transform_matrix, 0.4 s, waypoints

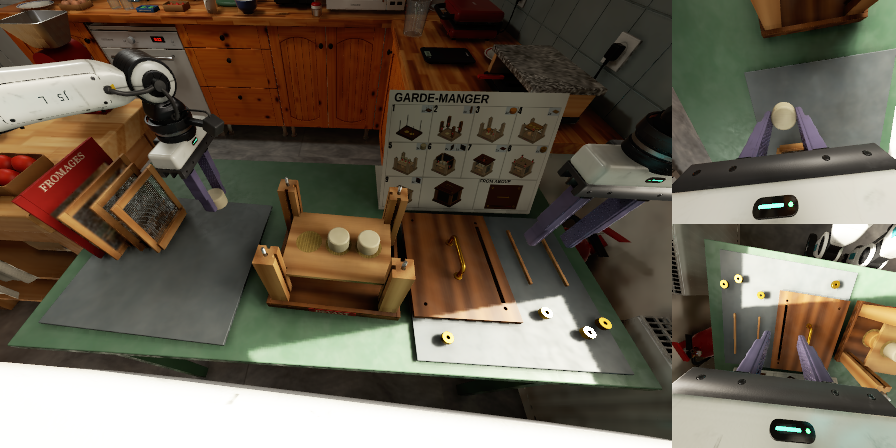R 415 -329 198, 1 1 -100, -4 100 1, 50. L 509 325 125, 1 0 -100, -100 1 -1, 43. Base. Head 6 53. Camera 144 8 544, 60 6 -80, 10 -99 0
right matrix: -0.999 -0.039 0.007 0.415 -0.039 0.999 0.007 -0.329 -0.007 0.007 -1.000 0.198; gripper: 0.050
left matrix: -0.006 -1.000 0.006 0.509 -1.000 0.006 -0.001 0.325 0.001 -0.006 -1.000 0.125; gripper: 0.043
base: 0.000 0.000 0.000
head: 0.100 0.919

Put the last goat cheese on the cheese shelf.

left matrix: -0.007 -1.000 0.002 0.430 -1.000 0.007 0.000 0.198 0.000 -0.002 -1.000 0.152; gripper: 0.040
head: 0.099 0.919
